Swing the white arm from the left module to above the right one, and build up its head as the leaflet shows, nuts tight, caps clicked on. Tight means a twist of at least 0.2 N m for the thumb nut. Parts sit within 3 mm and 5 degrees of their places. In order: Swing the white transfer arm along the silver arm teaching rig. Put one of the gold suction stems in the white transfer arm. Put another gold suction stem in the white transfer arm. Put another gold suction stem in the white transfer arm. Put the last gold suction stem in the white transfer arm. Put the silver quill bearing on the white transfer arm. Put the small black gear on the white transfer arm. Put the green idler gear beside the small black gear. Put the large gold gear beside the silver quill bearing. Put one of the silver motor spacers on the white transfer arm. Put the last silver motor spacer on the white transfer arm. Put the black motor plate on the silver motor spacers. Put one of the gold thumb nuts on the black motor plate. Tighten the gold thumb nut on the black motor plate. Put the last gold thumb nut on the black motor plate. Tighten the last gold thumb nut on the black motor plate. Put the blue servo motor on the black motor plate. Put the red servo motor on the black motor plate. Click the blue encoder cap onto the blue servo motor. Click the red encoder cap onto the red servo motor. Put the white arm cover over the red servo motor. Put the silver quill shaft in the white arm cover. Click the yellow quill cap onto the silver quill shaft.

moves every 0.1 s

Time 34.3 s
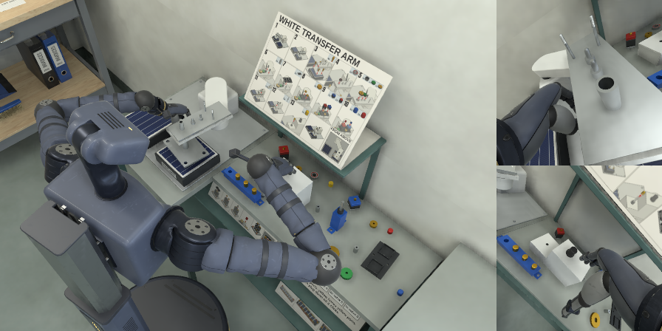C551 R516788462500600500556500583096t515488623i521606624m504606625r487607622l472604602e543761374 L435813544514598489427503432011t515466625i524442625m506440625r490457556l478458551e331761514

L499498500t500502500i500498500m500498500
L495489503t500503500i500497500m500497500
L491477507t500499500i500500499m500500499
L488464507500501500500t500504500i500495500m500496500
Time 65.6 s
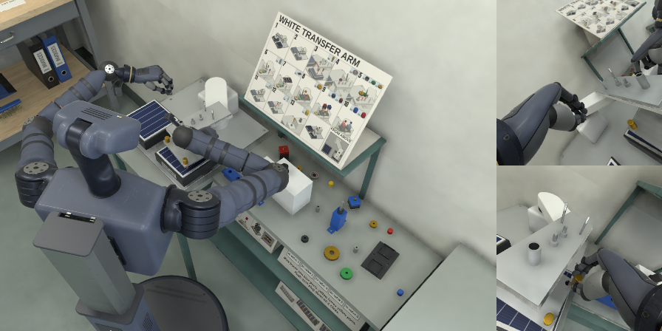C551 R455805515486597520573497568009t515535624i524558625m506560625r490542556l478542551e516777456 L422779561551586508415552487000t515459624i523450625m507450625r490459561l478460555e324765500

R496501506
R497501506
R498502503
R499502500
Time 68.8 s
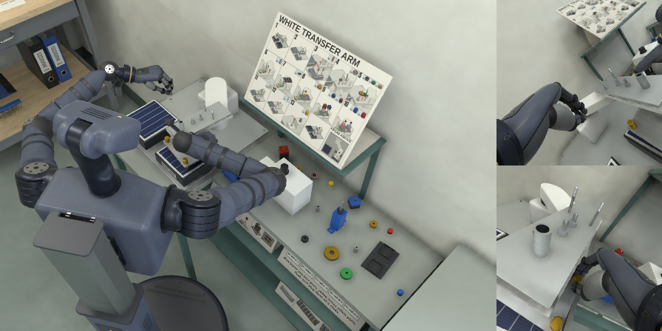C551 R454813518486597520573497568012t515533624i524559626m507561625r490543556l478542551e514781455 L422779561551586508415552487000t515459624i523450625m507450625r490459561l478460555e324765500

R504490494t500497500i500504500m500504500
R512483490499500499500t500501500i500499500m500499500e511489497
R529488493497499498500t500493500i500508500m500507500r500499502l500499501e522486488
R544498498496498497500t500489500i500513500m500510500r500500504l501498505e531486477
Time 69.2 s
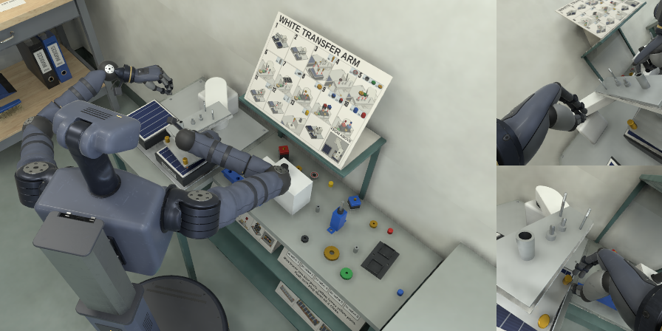C551 R460809515487598518573497568018t515531624i524562626m507564625r490543556l478542551e519777453 L422779561551586508415552487000t515459624i523450625m507450625r490459561l478460555e324765500

R552503502496499497500t500489500m500510500r500499505l500499504e532486472
R554503504496501497500r500499503l501498504e528486473
R554500506496504498500r500497504l501499504e523486476
R553498508496505498500l501499504e519486480
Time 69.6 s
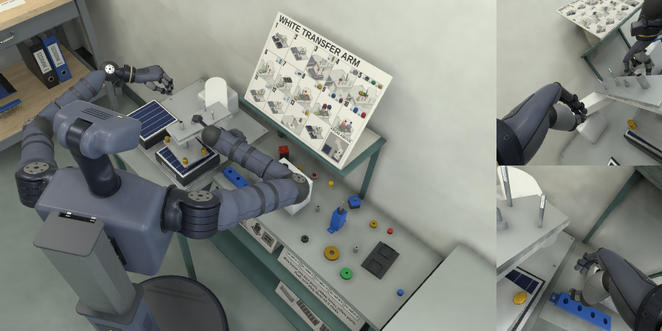C551 R483810516491599512574498567039t515520624i524574626m507574625r490541562l479539556e531771441 L422779560551586508415552487000t515459624i523450625m507450625r490459561l478460555e324765500

R552496506496506497500r500499503e515487483
R551498503496507497500r500500502e513489484
R550507502498508498500l500500501e511493483
R549518502499507498500r500500501e509498482
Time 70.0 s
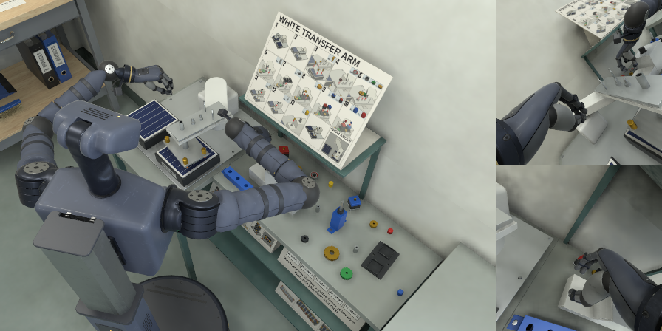C551 R505810517495600508580499560040t515519624i524574626m507574625r490540565l479539559e537767434 L422779561551586508415552487000t515459624i523450625m507450625r490459561l478460555e324765500

R548525501499507499500e507500483
R548527500499507499500e506500485
R548526498499507499500
R548525495499507499500
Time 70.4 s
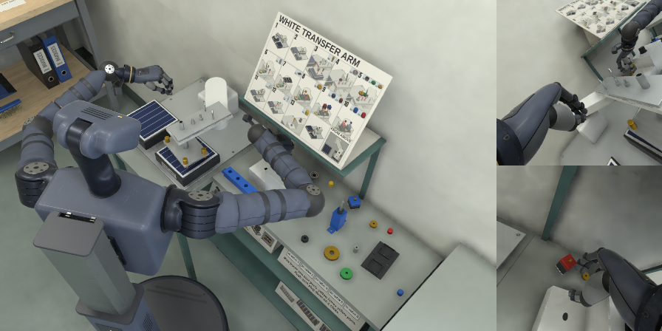C551 R526821517497600506586499551040t515519624i524574626m507574625r490540565l479539560e539767427 L422779561551586508415552487000t515459624i523450625m507450625r490459561l478460555e324765500

R548523491500509499500
R547521485500510499500
R545515477499511499500
R541509471498514500500
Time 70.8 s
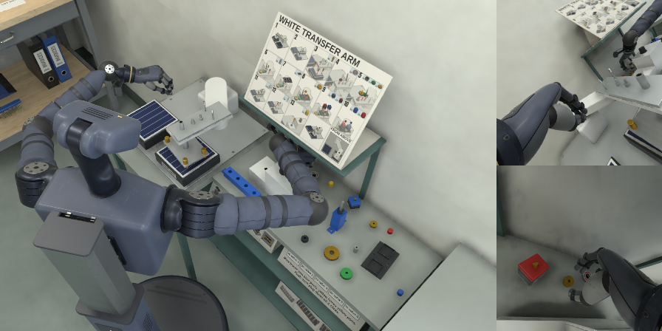C551 R546830510499600505592499539040t515519624i524574626m507574625r490540565l479539560e541767420 L422779561551586508415552487000t515459624i523450625m507450625r490459561l478460555e324765500

R533503471498516500500e506491486
R524500475497517499500
R515501486497516499500
R508505496498513500500
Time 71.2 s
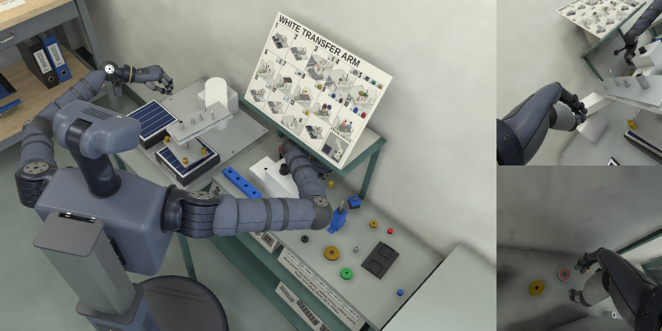C551 R557831500500600501599500515040t515519624i524574626m507574625r490540565l479539560e543765416 L422779560551586508415552487000t515459624i523450625m507450625r490459561l478460555e324765500

R504504501499508500500
hold
hold
hold
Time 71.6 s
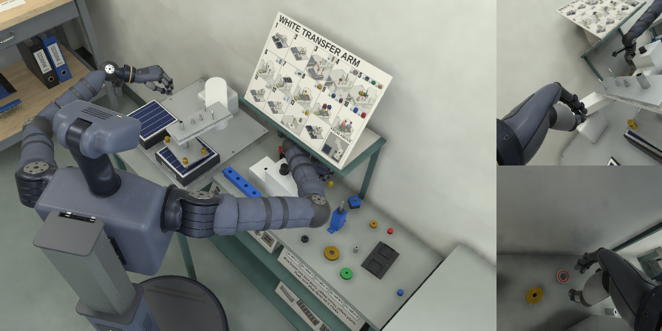C551 R559832500500600500600500508040t515519624i524574626m507574625r490540565l479539560e542766418 L422779561551586508415552487000t515459624i523450625m507450625r490459561l478460555e324765500

R499500500
hold
hold
R499500500
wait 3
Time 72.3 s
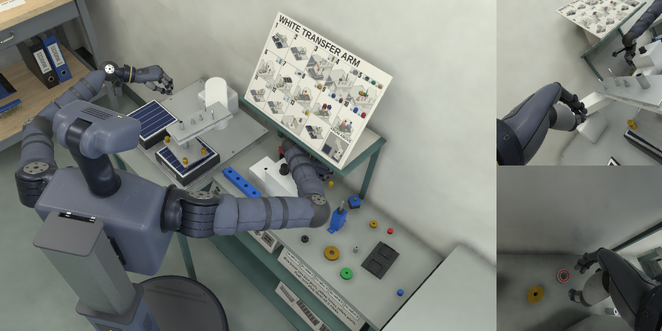C551 R558832500500600500600500509040t515519624i524574626m507574625r490540565l479539560e542766419 L422779561551586508415552487000t515459624i523450625m507450625r490459561l478460555e324765500

R499504510
R498509518
R499512516
R500513509t500505500i499495500m500496500
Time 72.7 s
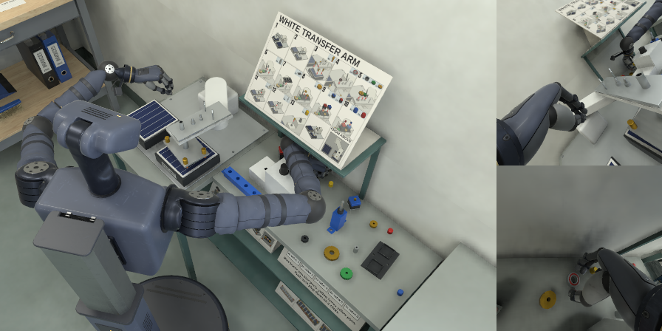C551 R558836506500600500600500509039t515520624i524574626m507574625r490540565l479539560e539769424 L422780561551586508415552487000t515459624i523450625m507450625r490459561l478460555e324765500

R500508503i499494500m500495500
Rt500505500i500494500m500495500
Rt500505500i500494500m500495500
Rt500505500i500494500m500495500
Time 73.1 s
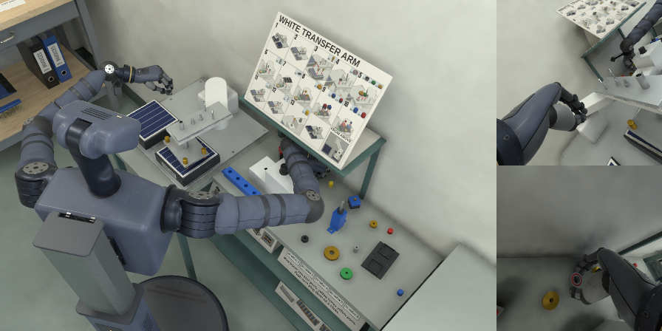C551 R558837506500600501600500509028t515525625i524567626m507568626r490540565l479539560e539770425 L422779560551586508415552487000t515459624i523450625m507450625r490459561l478460555e324765500

R500501500t500502500i500493500m500495500
Rt501505499i500497499m500498499
Rt501512497i499495498m500496498r500501498l500501498
Rt502519495i499493497m499494497r500500497l501500497
Ri499492497m499493497r500500497l501500497
Rt502519495i499490497m499492497r500500497l501501497
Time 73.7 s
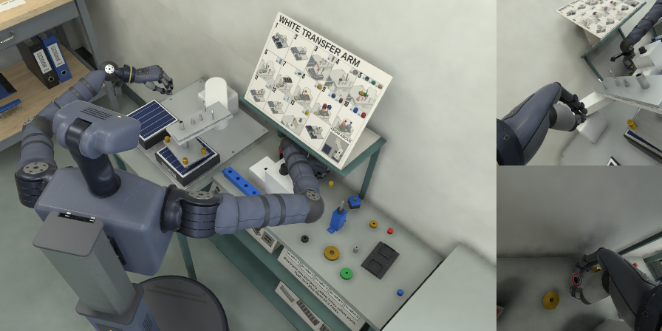C551 R558837506500600500600500509024t515526624i524565625m506566625r490540563l479539557e539770425 L422779561551586508415552487000t515459624i523450625m507450625r490459561l478460555e324765500

R501499499500499500500t502518495r500500497l501500498
R503491493500496500500i498491498r500500497l500500498
R505483485500492500500r500500497l500500498
R508484475500487499500
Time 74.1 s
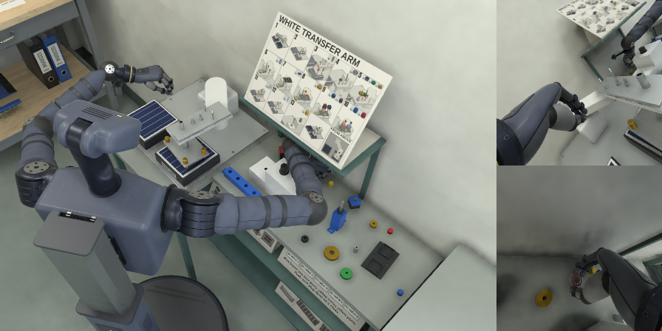C551 R559834503500600500599500515024t515527624i524565626m505566625r490540559l479540554e541767420 L422780561551586508415552487000t515459624i523450625m507450625r490459561l478460555e324765500

R509491468500483500500i498490497r500501498l500501498
R510495465500482500500
R509495466500481500500
R508495466500481501500r499501499l500501499
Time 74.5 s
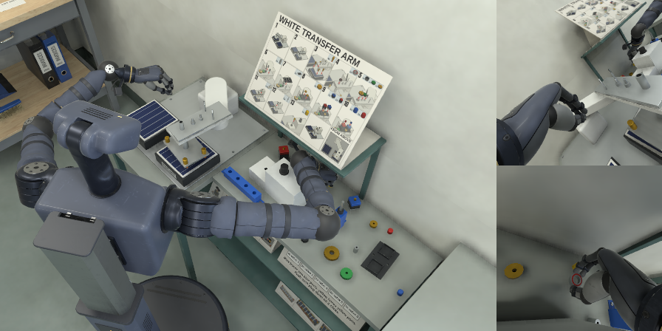C551 R563831489501600500592499540024t515527624i524565626m505566625r490541557l479541552e546757402 L423779560551586508415552487000t515459624i523450625m507450625r490459561l478460555e324765500

R506493466500481501500
R504489467500481500500
R502485468500481500500r500502499l500501499
R497479470500481501500
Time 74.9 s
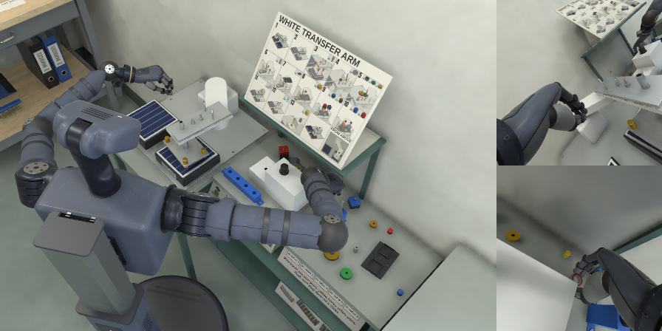C551 R564827475501600500577499564024t515527624i524565626m505566625r490542556l478542551e546742386 L422779560551586508415552487000t515459624i523450625m507450625r490459561l478460555e324765500

R492473472500481501500
R485467477500482500500e488466468
R478463483500482500500
R473465490500481501500
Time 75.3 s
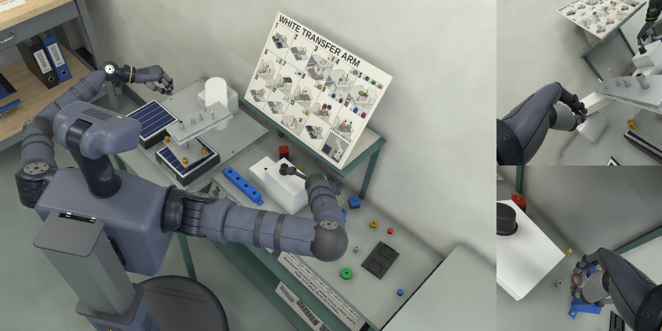C551 R558813465501600501556499583024t515527624i524565626m505566625r490543556l478542551e541727373 L422779560551586508415552487000t515459624i523450625m507450625r490459561l478460555e324766500

R470469495499481501500
R467474501500481500500
R466478505500481500500
R465483509500481501500
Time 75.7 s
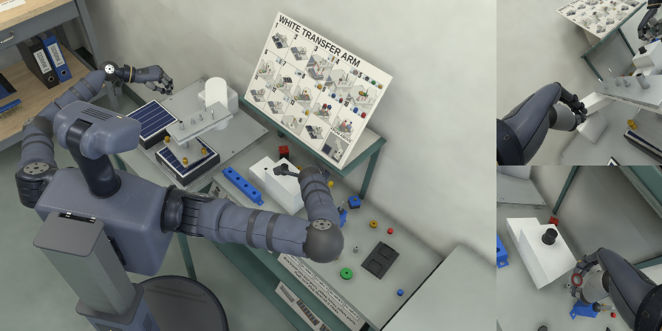C551 R544801465501600501530499595024t515527624i524565626m505566625r490543556l478542551e537719369 L422779560551586508415552487000t515459624i523450625m507450625r490459561l478460555e324765500

R463486513499481501500
R460489519499481501500t501518495m501493498
R458491524500481501500
R456493529500483500500
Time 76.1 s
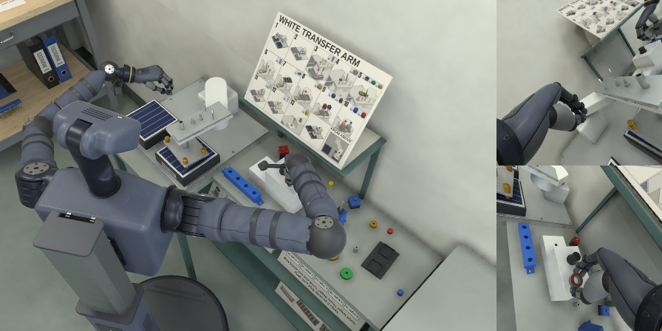C551 R528796472500600500502500600024t514527624i524565626m506566625r490543556l478542551e540723373 L422779560551586508415552487000t515459624i523450625m507450625r490459561l478460555e324765500

R455495532500485500500
R455495533501487500500
R455494533501489501500
R454492531500491501500e504554551
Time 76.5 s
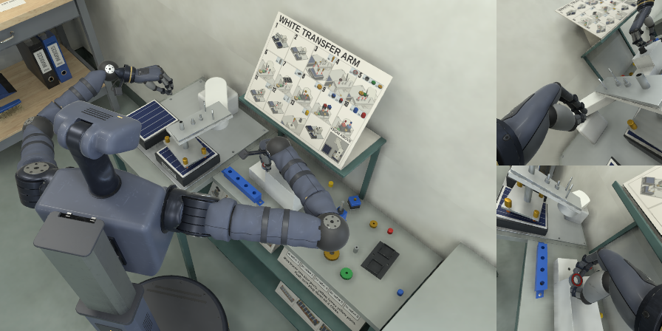C551 R508794487500600500483500598024t514527624i524565626m507566625r490543556l478542551e546744390 L422779561551586508415552487000t515459624i523450625m507450625r490459561l478460555e324765500

R453490530500493500500e497549557
R452488528500495499500e491540561
R452487526500497500500
R452485525501497500500
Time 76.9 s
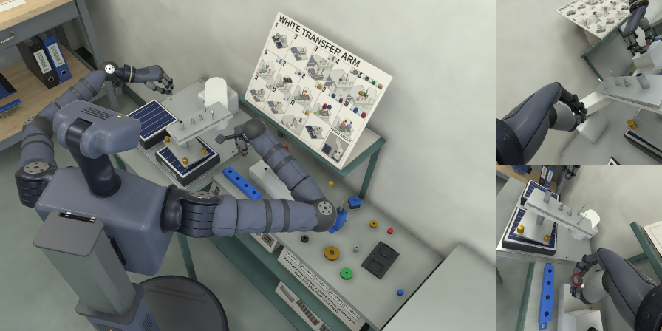C551 R488789499500600500475500597024t514527624i524565626m507566625r490543556l478542551e544762415 L422779561551586508415552487000t515459624i523450625m507450625r490459561l478460555e324765500

R451485524501497500500
R451485523500497500500
R451485523500498500500
R451484522500498500500
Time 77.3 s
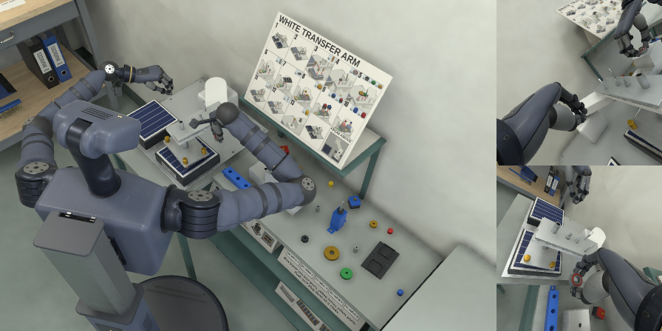C551 R468783510500600500471500596024t514527624i524565626m507566625r490543556l478542551e532768441 L422779561551586508415552487000t515459624i523450625m507450625r490459561l478460555e324765500

R451484522501497500500
R451484523501497500500
R452485523500498500500
R455490521500498500500
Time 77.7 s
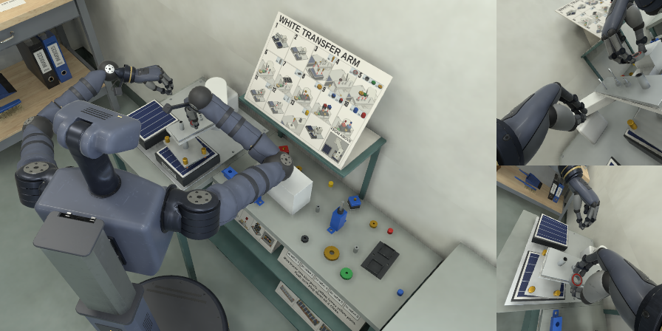C551 R447776520500600500467500594024t514527624i524565626m507566625r490543556l478542551e517765461 L422779561551586508415552487000t515459624i523450625m507450625r490459561l478460555e324765500

R461496518501498500500
R476503511
R491508504t503517495m500491497e495501503
hold
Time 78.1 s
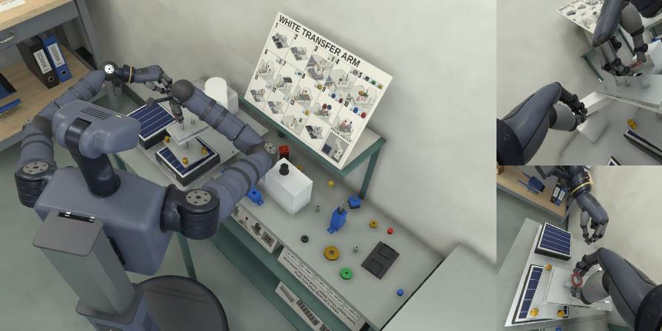C551 R435777525501600500466500594024t514527624i524565626m507566625r490543556l478542551e508764468 L422780561551586508415552487000t515459624i523450625m507450625r490459561l478460555e324765500

R501502500
hold
hold
hold
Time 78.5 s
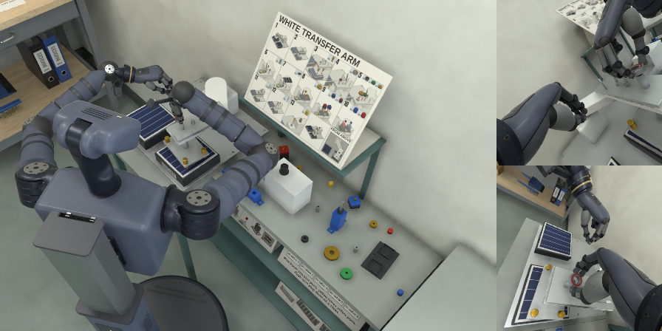C551 R435778526500600501466500594024t515527624i524565626m507566625r490543556l478542551e508765468 L422779561551586508415552487000t515459624i523450625m507450625r490459561l478460555e324765500

hold
R501499499
R501499499
hold
hold
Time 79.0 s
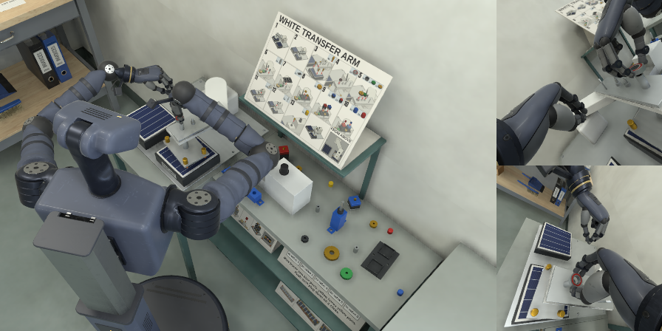C551 R436777525500600501466500594024t515527624i524565626m507566625r490543556l478542551e508765468 L422779561551586508415552487000t515459624i523450625m507450625r490459561l478460555e324765500

R502502498505500502500
R503505495509500504500
R503506495508500503500
R502506498505500502500
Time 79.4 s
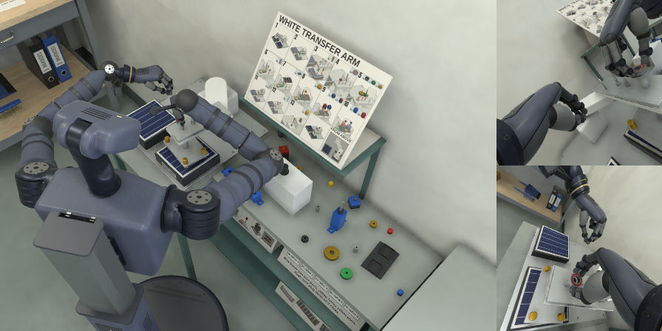C551 R437779524497599510466490593024t515527624i524565626m507566625r490543556l478542551e512768464 L422779560551586508415552487000t515459624i523450625m507450625r490459561l478460555e324765500

R500506500
R499505502
R499503503499500499500
R499503503498500499500
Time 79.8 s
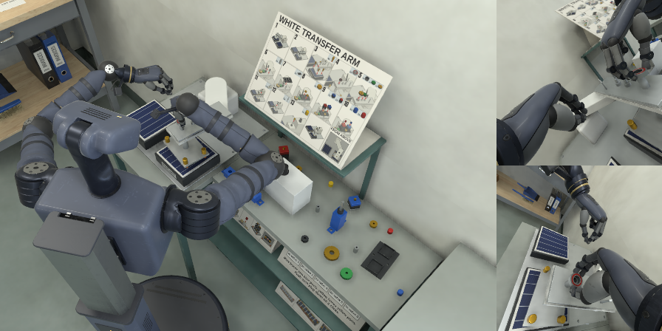C551 R436781525496599511466488593024t515526624i524565625m507565625r490543556l478542551e512770463 L422779560551586508415552487000t515459624i523450625m507450625r490459561l478460555e324765500

R499503502496500499500
R500504501494500498500
R500502501493500497500
R499501500494500497500
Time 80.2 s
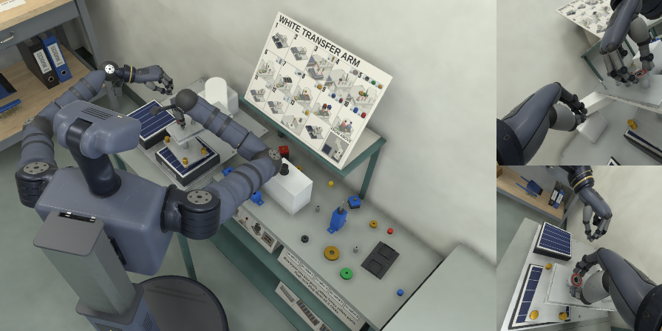C551 R436782525499600503466496594024t515526624i524565625m507565625r490543556l478542551e510768465 L422780561551586508415552487000t515459624i523450625m507450625r490459561l478460555e324765500

hold
R500500500499500500500
hold
hold
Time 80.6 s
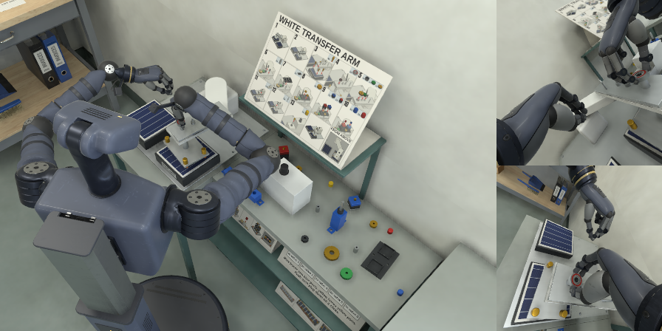C551 R436782525500600500466500594024t515526624i524565625m507565625r490543556l478542551e509767466 L422779561551586508415552487000t515459624i523450625m507450625r490459561l478460555e324765500

R499508500
R499517500
R500518500
R500513500
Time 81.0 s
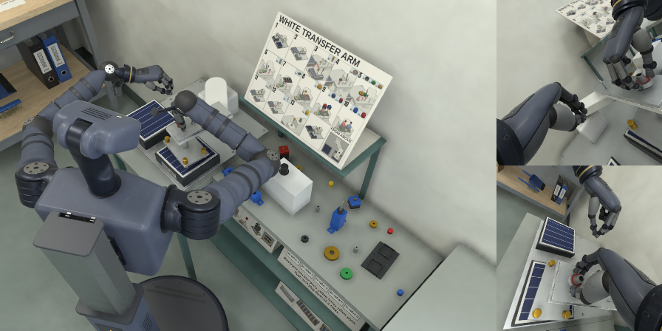C551 R436788526500600500466500594024t515526624i524565625m507565625r490543556l478542551e509770465 L422779561551586508415552487000t515459624i523450625m507450625r490459561l478460555e324765500

R500507499
hold
R500501500
hold
Rt501514497i499493498m499494498
Rt500505499i500498499m500498499
Rt500499500i500501500m500501500
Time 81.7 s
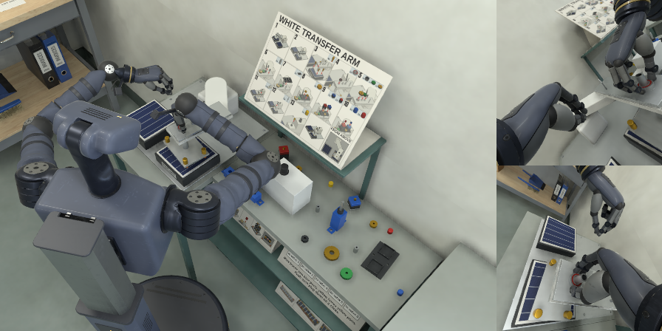C551 R436789525500600500466500594025t515526624i524566625m506566625r490543556l478542551e509771464 L422779560551586508415552487000t515459624i523450625m507450625r490459561l478460555e324765500

Rt500498500i500502500m501502500
R500499500t500497500i500503500m500503500
R501487500t500496500i500504500m500504500
R505473500500499500500i500504500m500504500r500499502l500499501
R519467499500497500500t500499500m500502500r500500503l501498504
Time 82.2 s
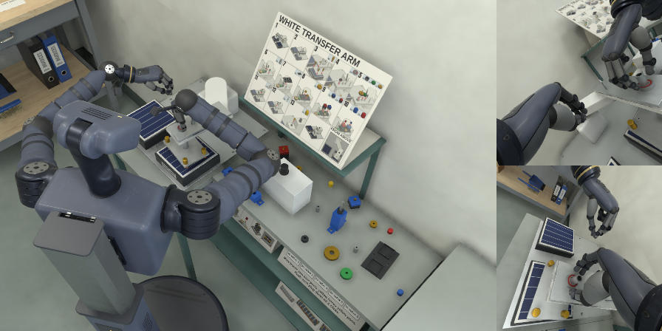C551 R437784525500600500465500594034t514522624i524570625m507571625r490543556l478542551e510769466 L422779561551586508415552487000t515459624i523450625m507450625r490459561l478460555e324765500

R534471496500496500500r500499504l500499503
R543487487500495500500r500497505l501498505
R545502477500494500500r500497504l500500503
R542513470499494500500r500498504l500500503
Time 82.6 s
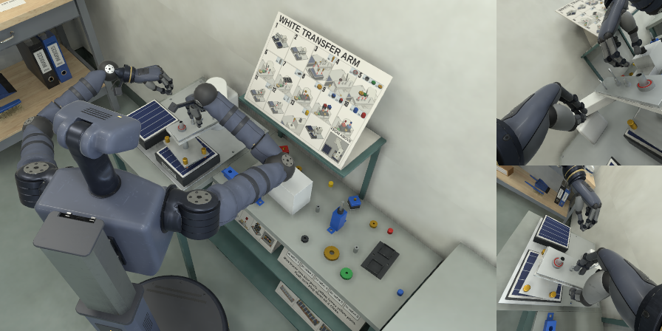C551 R453778520500600501458499591035t514522624i524572625m507572625r490540562l478540556e522766456 L422779561551586508415552487000t515459624i523450625m507450625r490459561l478460555e324765500

R539516467499494500500r500500502l500500502e536504453
R538517467499494500500r500500502e535501449
R539516467500495500500
R540516467500495500500r500501502l501500501
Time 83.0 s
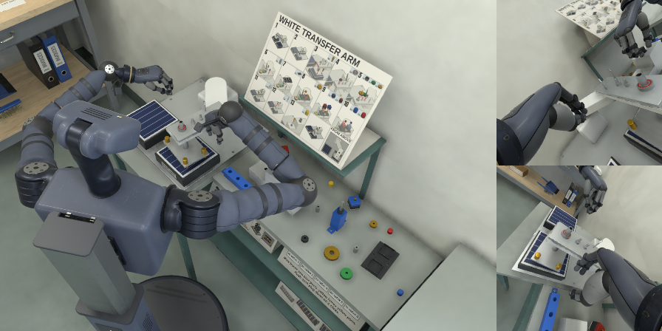C551 R470785506500600501451499587035t514522624i524572625m507572625r490539565l478540558e536767434 L422780561551586508415552487000t515459624i523450625m507450625r490459561l478460555e324765500

R540515468499494500500
R540515467499494500500
R539515467500494500500l500499501
R538515466500494500500
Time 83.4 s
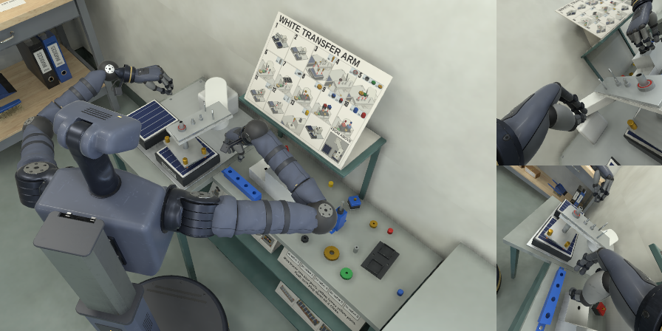C551 R487791491500600501443500582035t514522624i524572625m507572625r490540566l479540559e545759407 L422779561551586508415552487000t515459624i523450625m507450625r490459561l478460555e324765500

R537515465499494500500
R536516464499495500500
R536516464500495500500
R536516464500495500500
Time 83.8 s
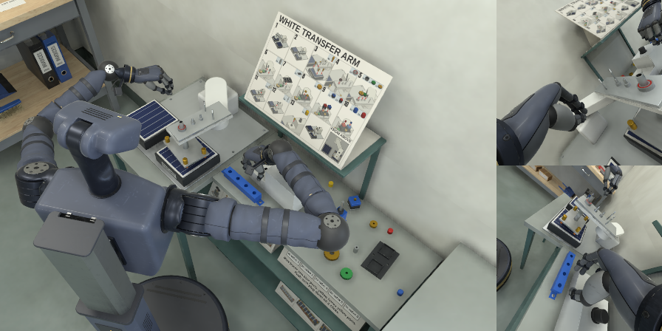C551 R502798475500600500437500577035t514522624i524572625m507572625r490540566l479539560e545737384 L422779560551586508415552487000t515459624i523450625m507450625r490459561l478460555e324765500

R536516464500495500500
R535518464500495500500
R535519464500495500500
R535520465499495500500
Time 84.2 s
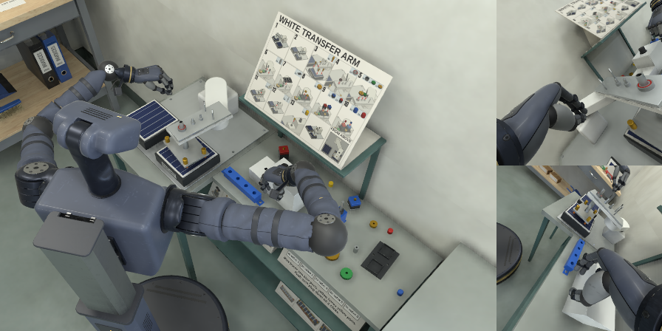C551 R517806460500600501432500573035t514522624i524572625m507572625r490540566l479539560e540722374 L422779561551586508415552487000t515459624i523450625m507450625r490459561l478460555e324765500

R536522467499494500500
R536526470500494500500
R536530474500494500500
R536533479500494500500
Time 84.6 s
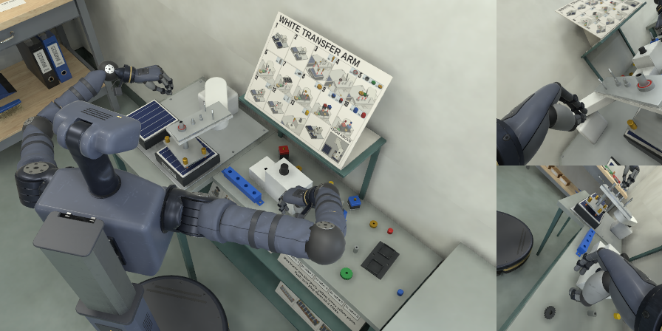C551 R533816446500600501426499567035t514522624i524572625m507572625r490540566l479539560e539723370 L422779560551586508415552487000t515459624i523450625m507450625r490459561l478460555e324765500

R533535484500493499500
R525534487499494499500
R515530490
R507518494
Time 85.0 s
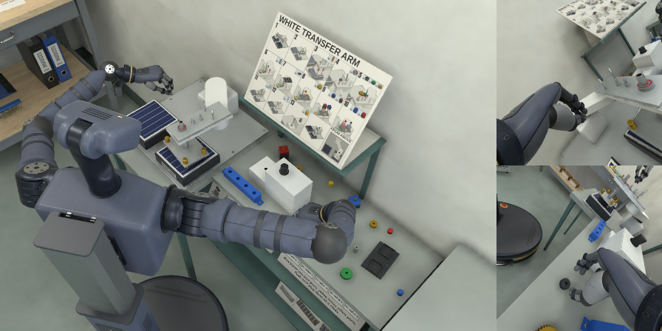C551 R544831440499600500421500562035t514522624i524572625m507572625r490540566l479539560e542731374 L423779561551586508415552487000t515459624i523450625m507450625r490459561l478460555e324765500

R502506498500499499500
hold
R499499500
hold
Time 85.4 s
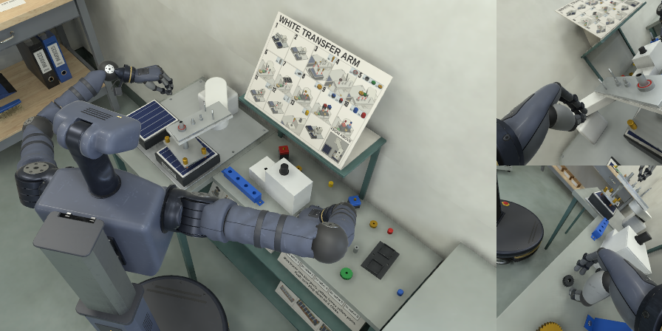C551 R544832440500600500421500561035t514522624i524572625m507572625r490540566l479539560e542732375 L422779561551586508415552487000t515459624i523450625m507450625r490459561l478460555e324765500

hold
hold
R499499501
hold
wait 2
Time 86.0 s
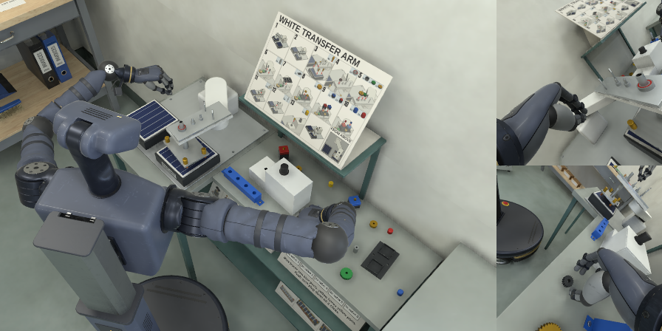C551 R544832440500600500421500561035t514522624i524572625m507572625r490540566l479539560e542731375 L422779561551586508415552487000t515459624i523450625m507450625r490459561l478460555e324765500

R499506496
R499511493
R499513494
R499511497t501504500i500495500m500495500
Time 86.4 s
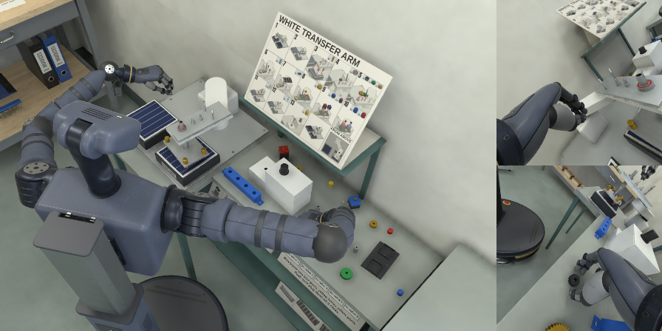C551 R544837438500600500421500561034t515522624i524571625m507571625r490540566l479539560e543732375 L422779560551586508415552487000t515459624i523450625m507450625r490459561l478460555e324765500

R500507499t501505500
Ri500494500m500494500
Rt500504500i499494500m500495500
Rt500504500i499494500m500495500
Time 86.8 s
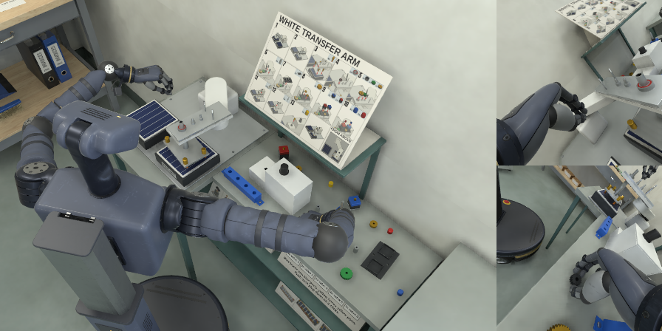C551 R543837438500600500421500561022t515527624i524565626m507564626r490540566l479539560e543733376 L422779561551586508415552487000t515459624i523450625m507450625r490459561l478460555e324765500

Rt500504500i500494500m500494500
Rt500499500i500493500m500499500
Rt500504499i499496499m500498499l500500499
Rt501512497i499495498m499496498r500500497l500500498
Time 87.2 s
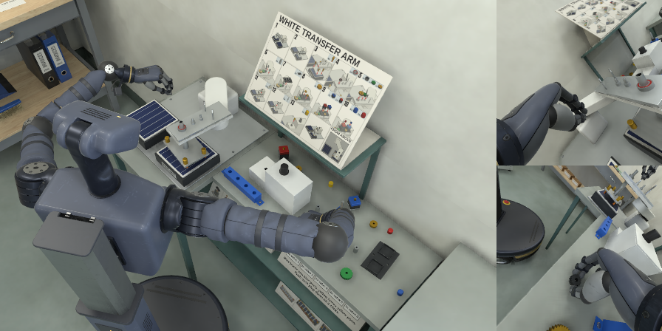C551 R543837438500600500421500561020t515527624i524562626m507562626r490540566l479539559e543733376 L422779561551586508415552487000t515459624i523450625m507450625r490459561l478460555e324765500

Rt502519495i498493497m499493497l501500497
Rt502518495i499492497m499493497r500500497
R500499499t502517495i498490497m500491497r500500497l501501497
R497487500i498489497r500500497
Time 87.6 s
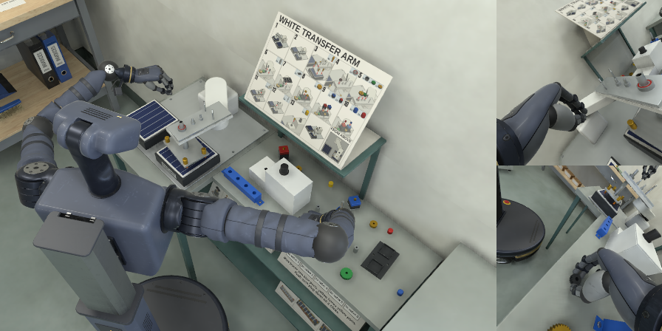C551 R543837438500600500421500561018t515530624i524563626m506562626r490540562l479539556e543733376 L422779561551586508415552487000t515459624i523450625m507450625r490459561l478460555e324765500

R492472503r500500497l500500498
R481463508500501500500t501517495m500492496r500500497l500500498
R470462513
R466464519500501500500r500501497l500501498
